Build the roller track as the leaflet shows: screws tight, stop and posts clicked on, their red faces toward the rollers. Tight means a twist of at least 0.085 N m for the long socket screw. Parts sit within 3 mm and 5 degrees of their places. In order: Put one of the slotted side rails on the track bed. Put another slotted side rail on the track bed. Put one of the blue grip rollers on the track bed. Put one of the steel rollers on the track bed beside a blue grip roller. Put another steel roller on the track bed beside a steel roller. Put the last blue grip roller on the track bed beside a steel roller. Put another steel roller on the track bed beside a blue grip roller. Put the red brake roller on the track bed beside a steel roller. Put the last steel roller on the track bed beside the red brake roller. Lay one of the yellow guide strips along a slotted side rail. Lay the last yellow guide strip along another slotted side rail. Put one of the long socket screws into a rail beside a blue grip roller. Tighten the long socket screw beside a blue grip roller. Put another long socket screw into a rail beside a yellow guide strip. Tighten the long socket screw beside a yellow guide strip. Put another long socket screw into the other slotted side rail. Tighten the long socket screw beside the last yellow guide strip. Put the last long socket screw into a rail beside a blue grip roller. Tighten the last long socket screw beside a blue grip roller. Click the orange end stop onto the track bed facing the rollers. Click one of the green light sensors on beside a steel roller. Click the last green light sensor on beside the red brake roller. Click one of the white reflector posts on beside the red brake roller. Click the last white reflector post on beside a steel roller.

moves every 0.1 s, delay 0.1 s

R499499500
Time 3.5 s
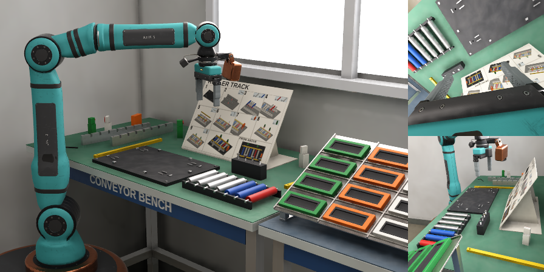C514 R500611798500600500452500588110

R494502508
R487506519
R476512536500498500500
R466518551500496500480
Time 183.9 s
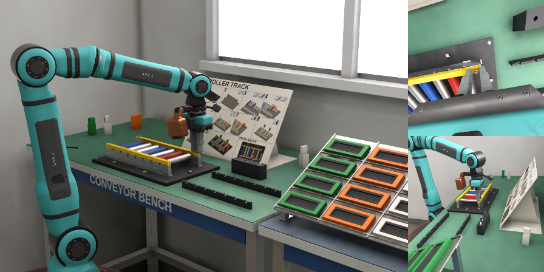C514 R491652791500600500579500438018

R499499499500431500500
R499499500500431500500
R499499500500431499500
R499499500500430499500
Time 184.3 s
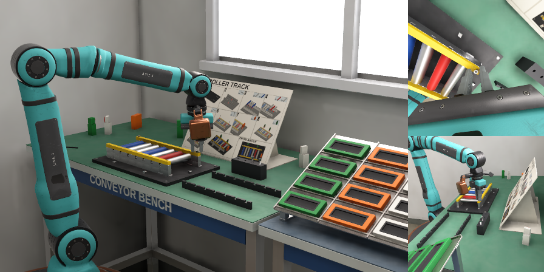C514 R491652791499600500600501505018

R499499500500430499500
R499499499500431500500
R499499499500431500500
R499499499500431500500
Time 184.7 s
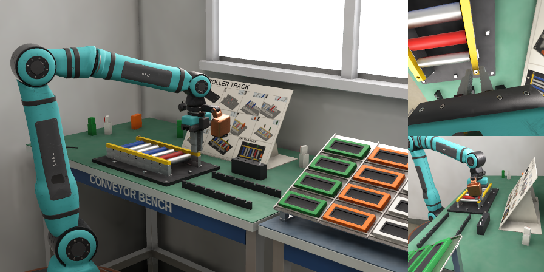C514 R491653791500600500555500584018

R499499500501431500500
R499499500501431500500
R500499500501431500500
R500499499500430500500
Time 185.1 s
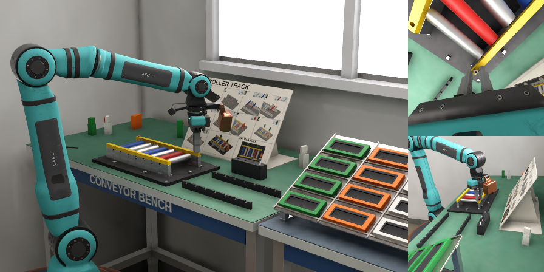C514 R491653791500600500476500597018

R499499499500430500500
R499499499500430500500
R499499500500431500500
R499499500500431500500
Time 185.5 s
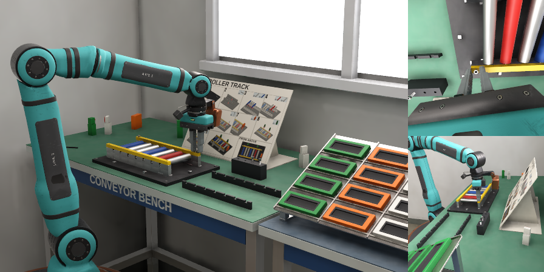C514 R491653791500600500412500547018

R499499500500431500500
R499499499500431500500
R500499499500431500500
R500499500500431500500
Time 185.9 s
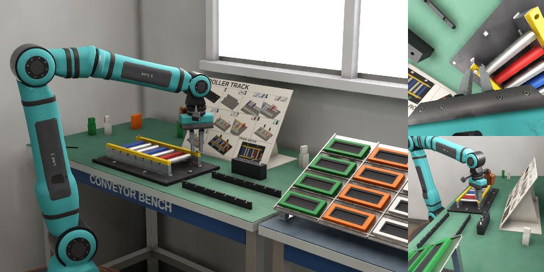C514 R491653791500600500406500467018

R499499500500431501500
R499499500500431501500
R499499499500430500500
R499499500500434500482
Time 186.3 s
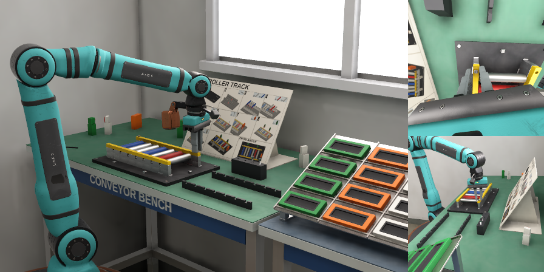C514 R491653791500600500460500408018

R499499500500453500500
hold
hold
hold
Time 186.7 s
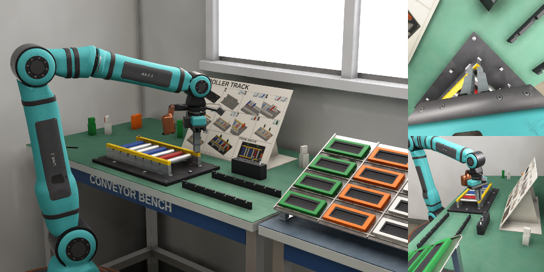C514 R491652791500600500521500402008

hold
R500499500500523499500
R500499500500546499500
R500499500500564500500
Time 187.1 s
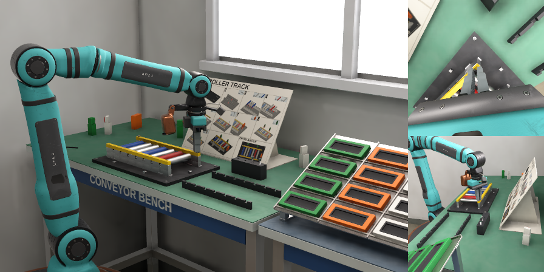C514 R491652791500600500517500401008

R500499500500569500500
R500499500500570500500
R500499500500570499500
R499499500501570499500
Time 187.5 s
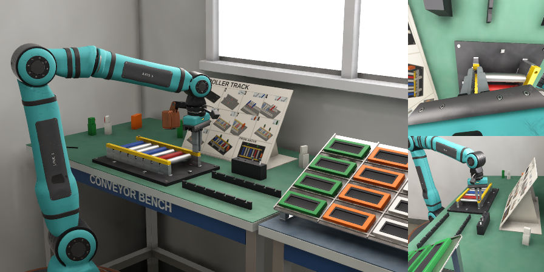C514 R491652791499600499443499418008

R499499500501569499500
R499499500501569499500
R499499500500569500500
R499499499500569500500
